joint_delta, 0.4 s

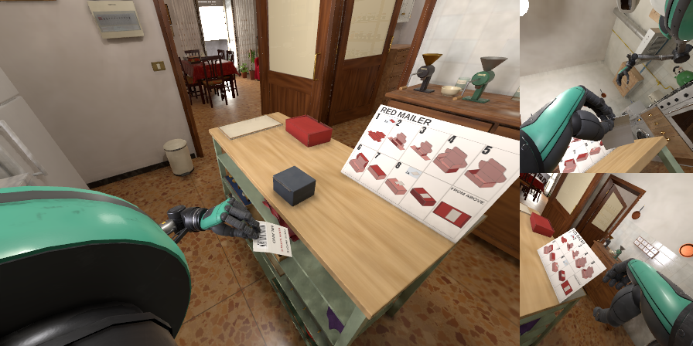R joints 47 65 -17 126 61 -64 27, 515 -213 1174, 44 16 -88, 83 31 47, 49, tips 15 14 124, 21 79 126, 4 79 125, -13 80 122, -27 82 109. L joints -36 41 25 106 -23 76 73, 308 281 959, 39 -84 -37, -16 34 -93, 0, tips 16 -42 123, 24 -52 125, 6 -54 125, -10 -42 56, -22 -42 51. Torso joints 280. Base. Head 41 32. Camera 106 60 1351, 59 55 -59, 65 -76 -6

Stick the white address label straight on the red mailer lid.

R498501501500501502499499t500500500i500500500r500500500l500500500 L499500500501500499500501t502489496i498507497m500506497r500500500l501501501 B497443579
